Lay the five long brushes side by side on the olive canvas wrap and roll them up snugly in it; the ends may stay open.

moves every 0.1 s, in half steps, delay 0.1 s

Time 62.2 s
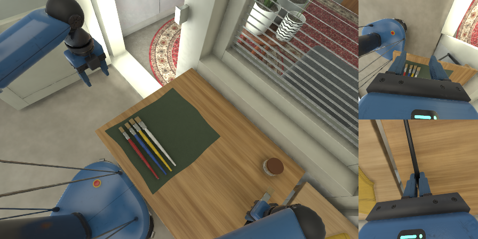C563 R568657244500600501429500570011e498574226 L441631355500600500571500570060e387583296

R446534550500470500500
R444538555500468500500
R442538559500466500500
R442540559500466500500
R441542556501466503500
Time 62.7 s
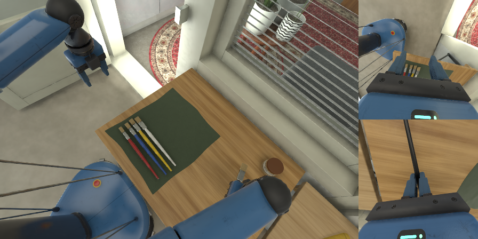C563 R554655259501600500411501546011e485579228 L441631355500600500571500570060e387583296

R441540556501466503500
R441540556500466500500
R441540556500466500500
R441540556502466501500
R442538559502466501500
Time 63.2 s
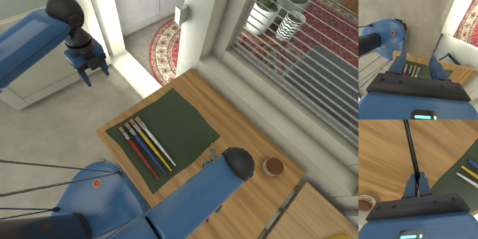C563 R538655275500600500401500515011e476581229 L441631355500600500571500570060e387583296

R441540556500466500500
R439540556500466500500
R438540553501466503500
R440540554501466503500
R440538554502466501500
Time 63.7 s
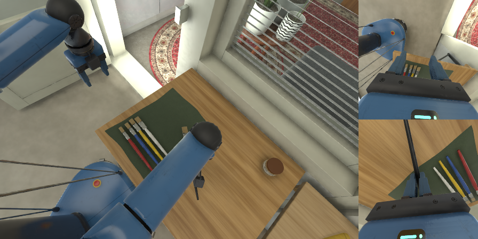C563 R521655290500600500402500482011e472581231 L441631355500600500571500570060e387583296

R440538554500466500500
R442538555500466500500
R444538555502468501500
R447540552502468501500
R452548546499472502500
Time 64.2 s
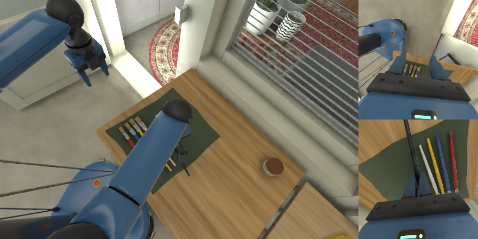C563 R506655305500600500412500452011e470581237 L441631355500600500571500570060e387583296

R460554540499476502500
R470560531502482501500
R479564522502488501500
R487566510
R496566505500498500500
